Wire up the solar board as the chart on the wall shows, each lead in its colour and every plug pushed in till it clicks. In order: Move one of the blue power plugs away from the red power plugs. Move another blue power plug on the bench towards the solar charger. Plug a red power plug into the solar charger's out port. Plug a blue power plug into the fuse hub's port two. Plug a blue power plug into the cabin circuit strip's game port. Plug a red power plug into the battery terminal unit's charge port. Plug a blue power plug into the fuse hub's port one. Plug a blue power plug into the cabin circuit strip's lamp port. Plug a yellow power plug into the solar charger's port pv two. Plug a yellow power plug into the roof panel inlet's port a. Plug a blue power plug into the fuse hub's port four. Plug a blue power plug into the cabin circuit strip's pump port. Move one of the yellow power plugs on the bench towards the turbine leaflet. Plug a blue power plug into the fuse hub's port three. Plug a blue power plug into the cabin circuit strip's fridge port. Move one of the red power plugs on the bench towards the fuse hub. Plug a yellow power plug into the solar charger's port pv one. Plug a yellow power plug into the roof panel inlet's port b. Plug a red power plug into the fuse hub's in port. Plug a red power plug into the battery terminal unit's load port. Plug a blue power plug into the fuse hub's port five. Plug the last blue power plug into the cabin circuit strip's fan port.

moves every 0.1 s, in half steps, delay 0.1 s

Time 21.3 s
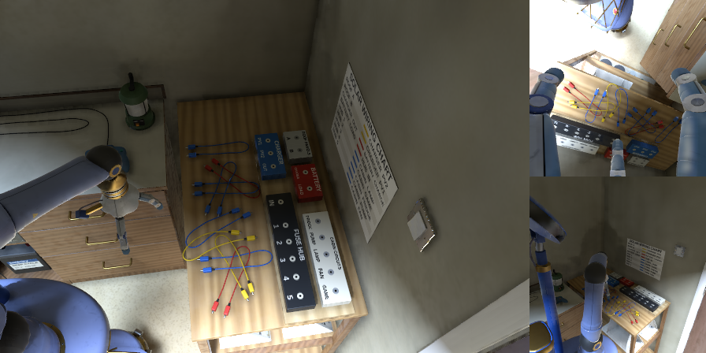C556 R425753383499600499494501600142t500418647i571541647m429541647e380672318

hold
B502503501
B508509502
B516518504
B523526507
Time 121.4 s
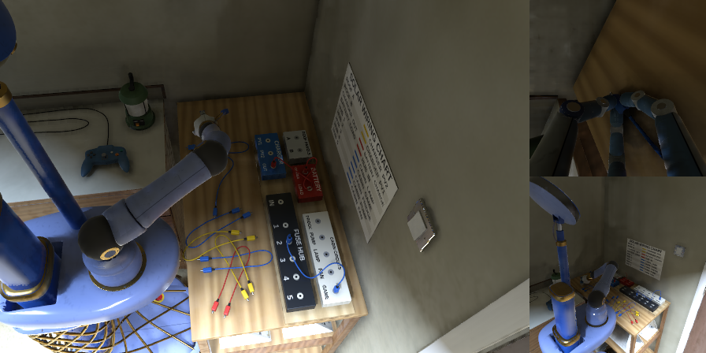C556 R454828532480566573518575437008t500491644i512504646m488505646e475737423

R500462500t500509495m524491485
R497458500i477491485
R497460500t500508496
R500476500t500507496i477492485m524492485
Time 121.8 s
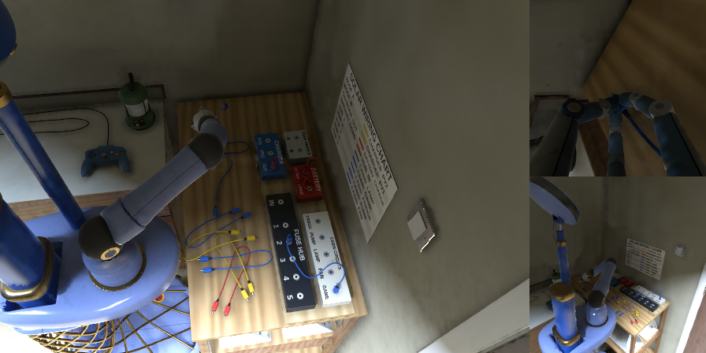C556 R454821532480566573518576437005t500493643i512503646m488504646e472728423

hold
hold
hold
R503476493497500500500
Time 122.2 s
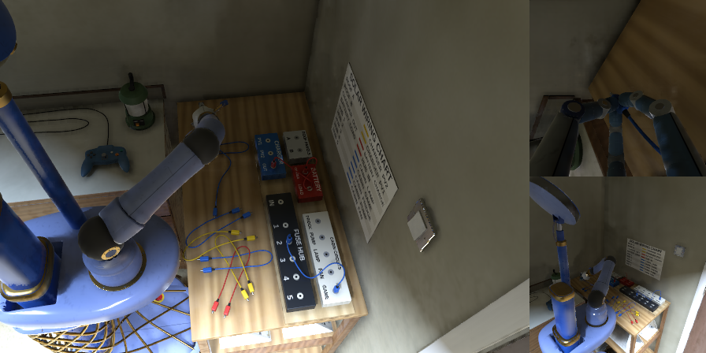C556 R454818532480566573518575437005t500493643i512503646m488504646e470725423

R506452484491500501500t500506497i476493485m524493485
R515440462480502502500
R529436440467502501500
R543440418454504501500i476494485m524494485
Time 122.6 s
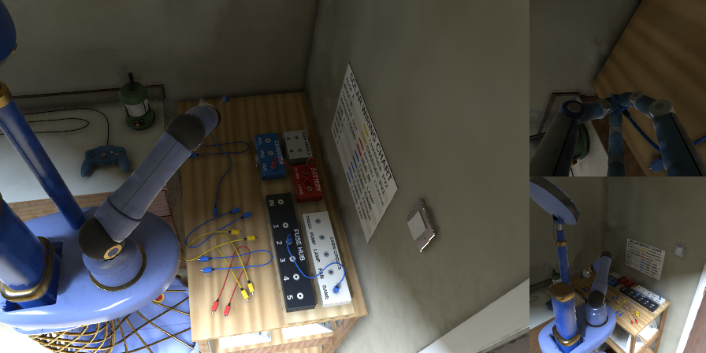C556 R456810528480571568517571431005t500493643i512503646m488504646e458711426

R551450403444508500500t500505497m524494486
R555462397436510499500t500505498i476494486
R556472396430510498500t500504498i476495486m523495486
R556478399428512495500
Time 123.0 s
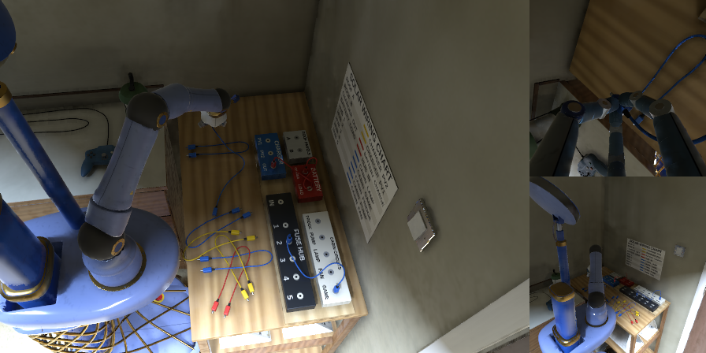C556 R466799507482590539512541410005t500493643i512503646m488504646e439698427

R556482402429512494500
R554484403429510494500t500503498
R554486400430510491500t500503499
R556488396431510490500t500502499
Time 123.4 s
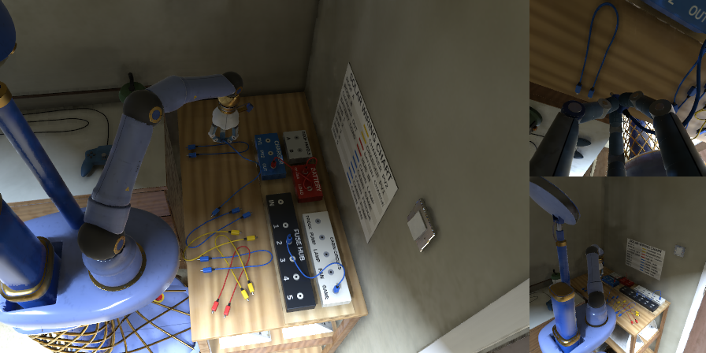C556 R478795485486599491504492400005t500493643i512504646m488504646e437704434

R560488394433510489500
R566490392438508488500
R566492392446506489500m524496486
R571490393460504492500
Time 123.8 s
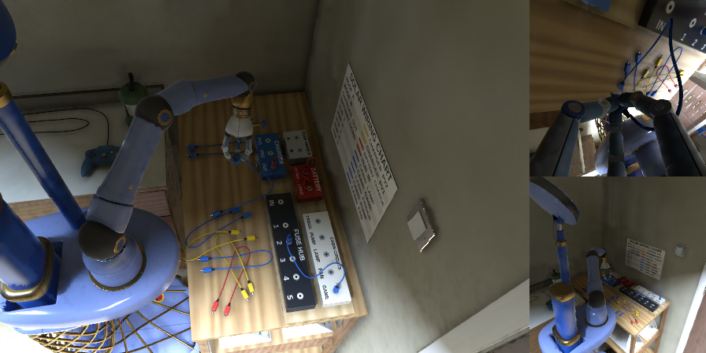C556 R491792461491585448495448415005t500493643i512503646m488504646e441715439

R579486397474502494500t500502499
R587484404486500498500i476495485
R594486411t500501500
R599494418497500500500i475496485
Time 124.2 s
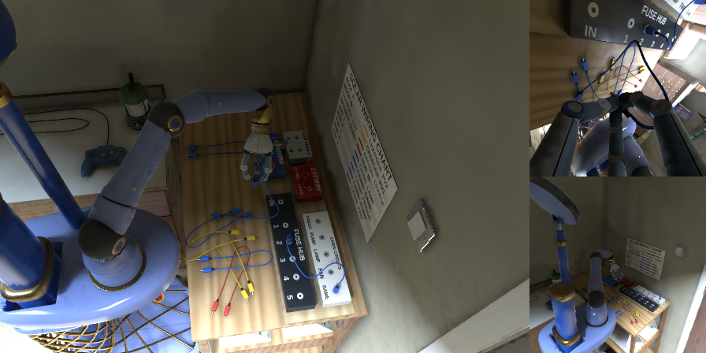C556 R508788439493573433490432427005t500493643i512503646m488504646e449718437

R597508426
R578544445
R552576463499498498500t499500500
R528586480
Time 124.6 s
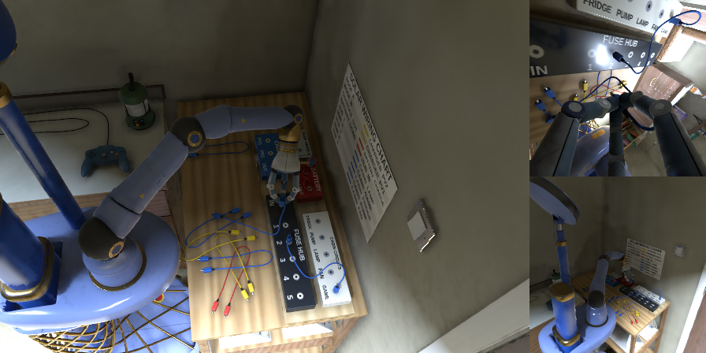C556 R529794422492573432490431428005t500493644i511504646m488504646e465729431

R513578491m524497486
R505562497
R500544500
R498524501
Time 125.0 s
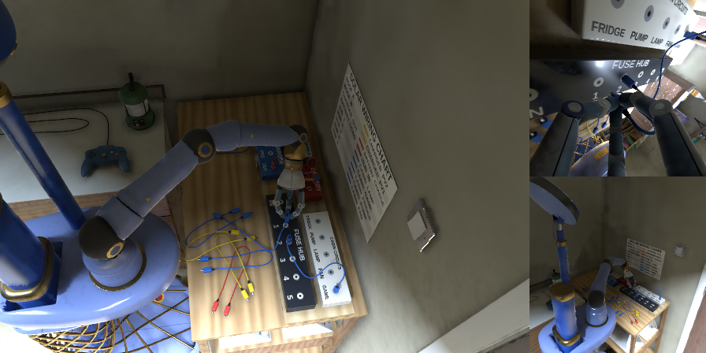C556 R532808420493572431490431428006t500492644i511503646m488504646e467736431

hold
hold
Rm525497486
R500500500503500500500
